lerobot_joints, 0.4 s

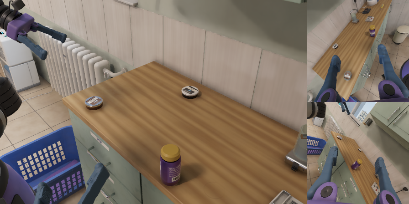R joints 45 33 -15 126 -70 64 -43, 372 -74 1152, 0 100 -7, 91 3 41, 100. L joints 104 141 -31 139 -42 78 4, 179 396 1192, 86 -13 -50, -17 -98 -4, 100. Torso joints 155. Camera 537 -393 1535, -7 82 -56, 100 7 -2
{"right_j1.pos": 44.7, "right_j2.pos": 32.6, "right_j3.pos": -14.9, "right_j4.pos": 125.8, "right_j5.pos": -70.4, "right_j6.pos": 64.5, "right_j7.pos": -43.4, "right_grip.pos": 100, "left_j1.pos": 104.5, "left_j2.pos": 140.6, "left_j3.pos": -31.4, "left_j4.pos": 138.9, "left_j5.pos": -42.3, "left_j6.pos": 78.3, "left_j7.pos": 4.2, "left_grip.pos": 100, "t1.pos": 155.0}

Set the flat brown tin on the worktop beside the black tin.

{"right_j1.pos": 44.8, "right_j2.pos": 32.5, "right_j3.pos": -15.0, "right_j4.pos": 125.8, "right_j5.pos": -70.5, "right_j6.pos": 64.5, "right_j7.pos": -43.4, "right_grip.pos": 100, "left_j1.pos": 109.4, "left_j2.pos": 139.2, "left_j3.pos": -36.8, "left_j4.pos": 138.8, "left_j5.pos": -45.1, "left_j6.pos": 81.1, "left_j7.pos": 2.7, "left_grip.pos": 100, "t1.pos": 155.0}
